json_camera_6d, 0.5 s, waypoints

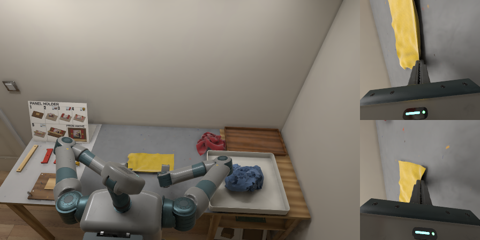R -101 342 1538, -7 6 100, -8 99 -6, 3. L -329 334 1546, 11 6 99, -1 100 -6, 2. Base. Camera 1349, 2 -71 -70
{"right": {"position": [-0.101, 0.342, 1.538], "rotation": [0.994, 0.084, 0.069, -0.080, 0.995, -0.062], "gripper": 0.003}, "left": {"position": [-0.329, 0.334, 1.546], "rotation": [0.994, 0.004, -0.111, -0.011, 0.998, -0.064], "gripper": 0.002}, "base": [0.000, 0.000, 0.000]}

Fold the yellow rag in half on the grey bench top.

{"right": {"position": [-0.100, 0.342, 1.537], "rotation": [0.994, 0.082, 0.067, -0.078, 0.995, -0.061], "gripper": 0.010}, "left": {"position": [-0.329, 0.335, 1.546], "rotation": [0.994, 0.004, -0.109, -0.011, 0.998, -0.063], "gripper": 0.016}, "base": [0.000, 0.000, 0.000]}
